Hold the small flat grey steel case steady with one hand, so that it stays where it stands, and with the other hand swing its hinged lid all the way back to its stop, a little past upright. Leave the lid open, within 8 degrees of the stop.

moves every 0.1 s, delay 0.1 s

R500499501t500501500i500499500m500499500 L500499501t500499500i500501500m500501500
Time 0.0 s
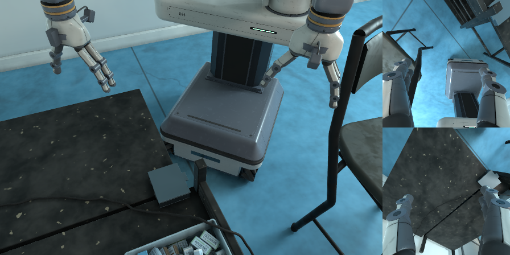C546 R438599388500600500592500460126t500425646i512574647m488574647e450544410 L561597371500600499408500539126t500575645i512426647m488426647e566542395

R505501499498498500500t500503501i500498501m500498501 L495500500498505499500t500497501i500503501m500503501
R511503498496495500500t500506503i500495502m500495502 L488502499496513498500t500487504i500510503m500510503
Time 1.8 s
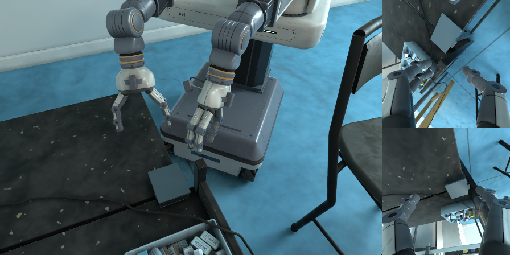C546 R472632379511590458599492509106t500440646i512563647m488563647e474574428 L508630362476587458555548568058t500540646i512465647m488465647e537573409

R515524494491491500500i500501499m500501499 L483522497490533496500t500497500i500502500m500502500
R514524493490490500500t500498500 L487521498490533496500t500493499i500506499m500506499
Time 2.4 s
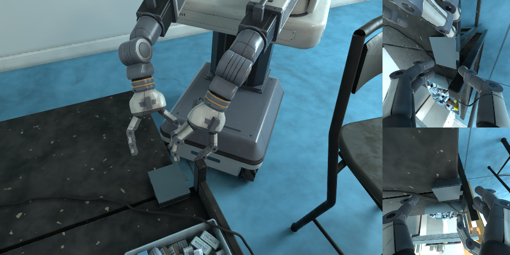C546 R480646374521580444595496530109t500437645i512563646m488563646e476590431 L500642360456582463585551512047t500533645i512469646m488469646e539586405

hold
hold
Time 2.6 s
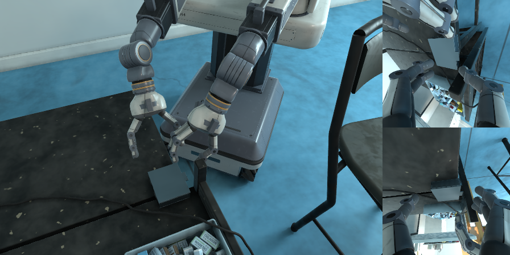C546 R480647373521580443595497531109t500437645i512563646m488563646e476592431 L500642360456582463586550509048t500534645i512468646m488468646e539587404

hold
hold
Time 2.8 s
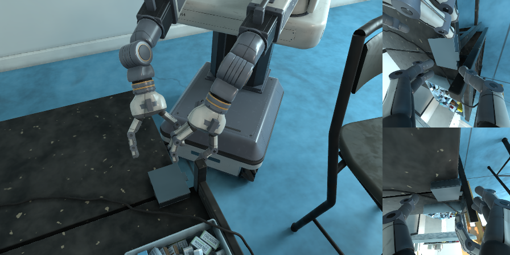C546 R480647373521580443595497531109t500437645i512563646m488563646e476592431 L500642360456582463586550509048t500534645i512468646m488468646e539587404

hold
R500497500 L500498501
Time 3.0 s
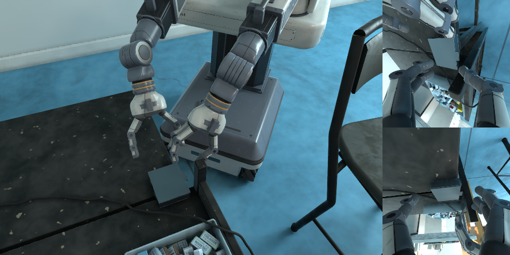C546 R480647373521580443595497531109t500437645i512563646m488563646e476592431 L500642360456582463586550509048t500534645i512468646m488468646e539587404

hold
L500498501
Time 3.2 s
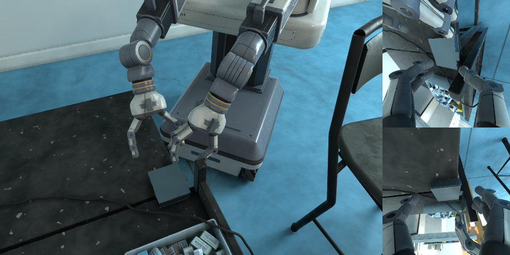C546 R480646373521580443595497531109t500437645i512563646m488563646e476592431 L500642360456582463586550509048t500534645i512468646m488468646e539587404

R501499501
hold
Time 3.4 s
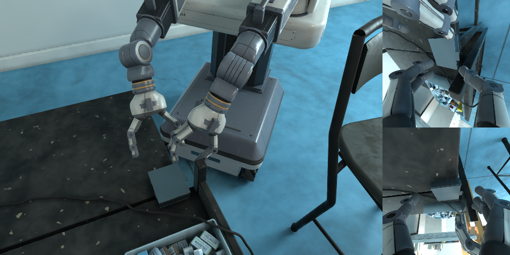C546 R480646373521580443595497531109t500437645i512563646m488563646e476591431 L500642360456582463586550509048t500534645i512468646m488468646e539587404

R501500500 L500500501
R501507496 L500504501
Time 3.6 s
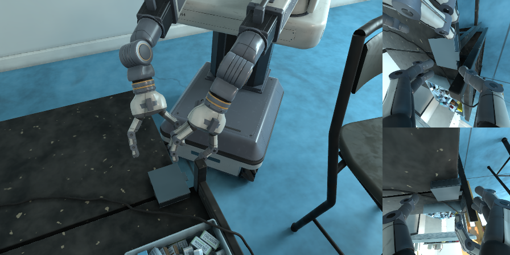C546 R481646373521580443595497530109t500437645i512563646m488563646e476592431 L500642360456582463586550509048t500534645i512468646m488468646e539587404

R503514492 L499508501
R504518490 L498511501500499500500
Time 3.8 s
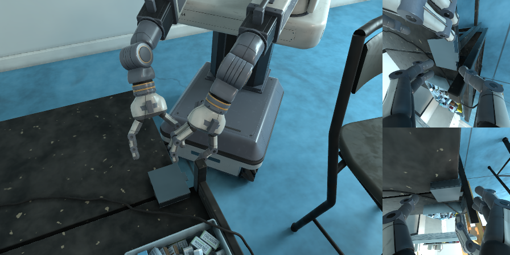C546 R481649372521580443595497530109t500437645i512563646m488563646e476593430 L500644360456582463586550509048t500534645i512468646m488468646e539587404

R505520488 L497513502
R506520487 L497515502500499500500
